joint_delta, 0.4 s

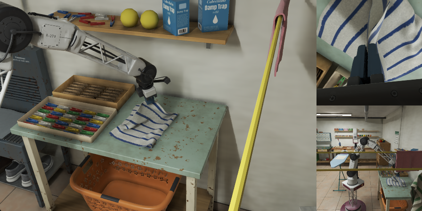R joints -22 13 14 101 8 39 16, 794 331 1004, 19 17 -97, 2 -99 -17, 2. Camera 327 -921 1830, 32 78 -54, 91 -40 -4

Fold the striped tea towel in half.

R455527498467491508504498
